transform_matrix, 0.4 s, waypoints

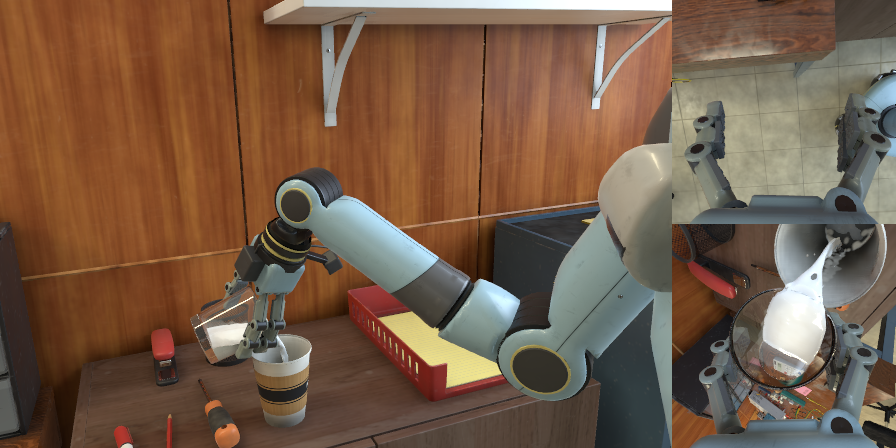R 588 -296 155, 54 -2 -84, -73 50 -47, 77. L 579 280 141, 29 -32 -90, -78 -62 -4, 104. Camera 155 296 489, 41 -88 -25, -91 -42 -3
right matrix: -0.430 -0.725 0.537 0.588 -0.866 0.500 -0.018 -0.296 -0.256 -0.473 -0.843 0.155; gripper: 0.077
left matrix: 0.546 -0.785 0.294 0.579 -0.717 -0.619 -0.320 0.280 0.434 -0.036 -0.900 0.141; gripper: 0.104

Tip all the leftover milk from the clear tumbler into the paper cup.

right matrix: -0.395 -0.672 0.626 0.584 -0.828 0.556 0.074 -0.299 -0.398 -0.489 -0.776 0.159; gripper: 0.055
left matrix: 0.546 -0.784 0.296 0.579 -0.717 -0.619 -0.320 0.281 0.434 -0.038 -0.900 0.141
